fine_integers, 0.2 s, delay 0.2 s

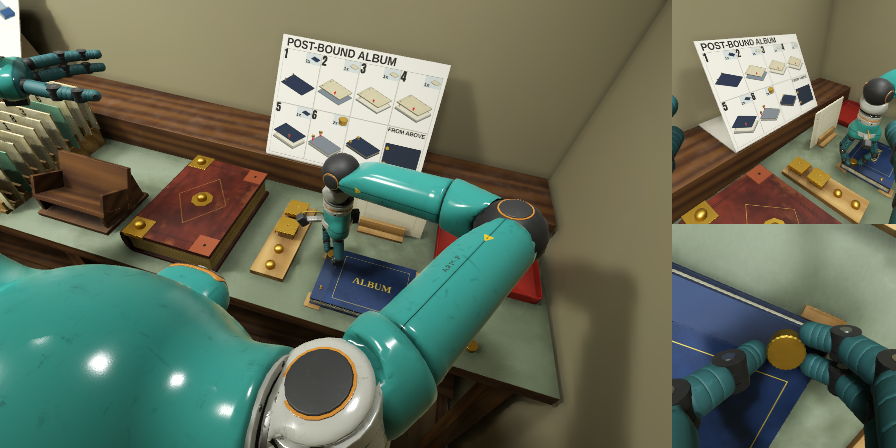R 445 -139 43, 1 -1 -100, 89 45 1, 20, tips 0 -20 145, 12 18 146, -12 18 147. L 402 304 384, 63 -77 -7, -77 -63 3, 126, tips 0 75 145, 12 -74 147, -12 -74 147. Base. Camera -59 -245 676, 68 14 -72, 28 -96 7
44484,-13901,4293,16424,26647,8,2033,0,-1971,14546,1151,1759,14634,-1152,1785,14689,40184,30357,38399,17665,-8046,16231,12610,0,7515,14544,1152,-7409,14652,-1151,-7409,14652,0,0,0

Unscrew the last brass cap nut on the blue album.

44506,-13753,4274,26417,16814,22,2686,0,-2308,14551,1152,2175,14633,-1152,2115,14692,40179,30348,38413,17664,-8049,16233,12610,0,7516,14544,1151,-7410,14652,-1151,-7410,14652,-10,-3,0
